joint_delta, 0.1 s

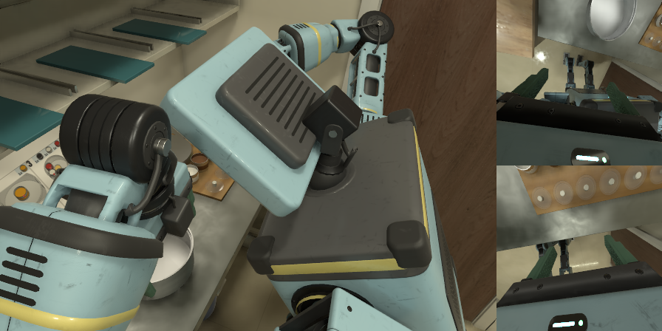R joints 31 125 16 130 127 -79 43, 342 -337 1046, 0 0 -100, -3 -100 0, 90. L joints 144 50 -53 116 -43 115 -93, 308 218 1206, 1 -21 -98, -2 -98 21, 110. Torso joints 365. Base. Camera 129 464 1582, 22 -75 -63, -95 -31 4

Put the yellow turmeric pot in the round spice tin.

R491494467487474516531482 B500500500
